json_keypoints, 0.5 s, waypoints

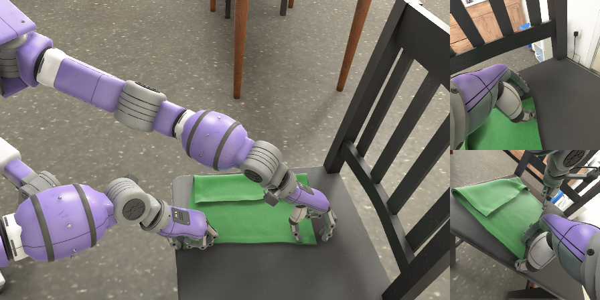R 655 201 470, 2 2 -100, 68 73 2, 41, tips 15 19 124, 24 74 125, 6 75 125, -10 40 66. L 861 380 473, 26 -18 -95, -72 -69 -7, 41, tips 15 -19 124, 24 -75 125, 6 -75 125, -10 -41 66. Camera 980 -135 1221, -41 58 -70, 80 60 2
{"right": {"points": [653.6, 199.0, 590.1, 634.7, 178.8, 469.4, 676.1, 223.7, 470.9], "thumb": [15.1, 18.6, 124.1], "index": [23.7, 74.1, 125.1], "middle": [5.8, 75.2, 125.0], "ring": [-9.9, 40.2, 65.7]}, "left": {"points": [829.7, 401.9, 586.4, 839.5, 359.4, 470.6, 883.2, 401.4, 474.8], "thumb": [14.7, -19.3, 123.8], "index": [23.8, -74.8, 125.3], "middle": [6.4, -75.2, 125.5], "ring": [-10.1, -40.6, 66.0]}}

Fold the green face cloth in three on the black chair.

{"right": {"points": [655.5, 201.8, 585.2, 638.5, 183.6, 464.7, 675.1, 223.3, 465.6], "thumb": [14.8, 22.8, 123.9], "index": [23.4, 71.4, 125.2], "middle": [6.3, 71.5, 124.8], "ring": [-9.9, 40.2, 66.4]}, "left": {"points": [827.8, 398.9, 580.6, 841.1, 360.5, 464.8, 877.5, 395.6, 468.5], "thumb": [15.0, -24.3, 124.0], "index": [23.8, -70.0, 125.2], "middle": [6.4, -69.9, 124.9], "ring": [-10.1, -39.6, 65.9]}}
